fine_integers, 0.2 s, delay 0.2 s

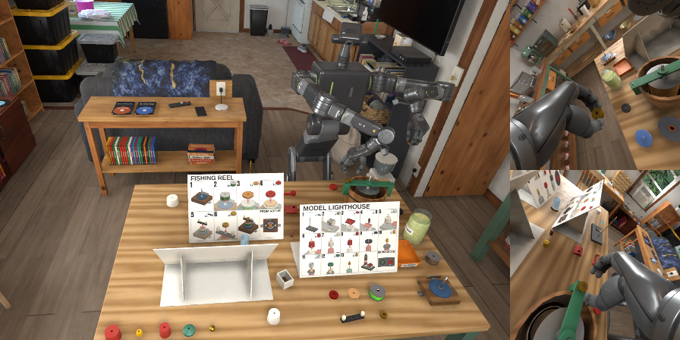R 507 -61 256, 0 -2 -100, -26 -96 2, 41, tips 15 19 124, 24 75 125, 6 75 125, -10 41 64, -22 40 57. L 422 247 354, 2 0 -100, -100 -5 -2, 19, tips 15 -29 124, 24 -63 125, 7 -63 125, -10 -43 56, -22 -42 51. Base. Camera 1709 -743 1161, -80 15 -58, 14 99 6
50675,-6136,25594,30954,-4127,65,4106,1504,1894,12421,2383,7499,12514,641,7501,12544,-979,4101,6444,-2184,3954,5744,42220,24696,35383,-22672,21519,-161,1900,1488,-2886,12355,2354,-6301,12525,675,-6272,12520,-1034,-4293,5590,-2208,-4188,5094,0,0,0

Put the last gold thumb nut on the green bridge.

50650,-6205,25964,30944,-4140,23,4129,1525,1869,12420,2387,7477,12510,601,7542,12573,-980,4001,6593,-2084,3954,5944,42212,24717,35385,-22674,21512,-155,416,1688,-4286,11955,2244,-5596,12321,650,-5709,12306,-1048,-4321,5580,-2152,-4146,5130,14,-6,-3
